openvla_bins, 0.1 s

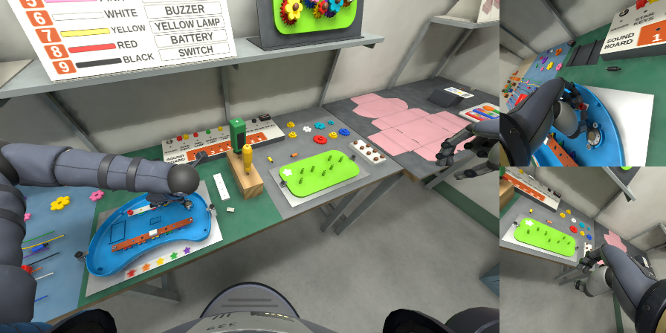R 419 1 352, 0 66 75, -10 -75 65, 19, tips 15 29 124, 24 64 125, 6 63 125, -10 40 66, -21 39 60. L -253 112 569, -6 64 76, 93 32 -20, 7, tips 18 -31 106, 19 -62 108, 7 -44 66, -10 -41 60, -21 -41 54. Base. Head 0 49. Camera 531, 0 -66 -75

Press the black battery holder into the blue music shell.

128 128 128 128 128 128 49 128 128 128 128 128 128 128 128 128 128 128 128 128 128 128 126 123 125 128 128 128 19 128 128 128 127 128 128 128 128 129 128 128 129 128 128 129 128 128 128 128 128
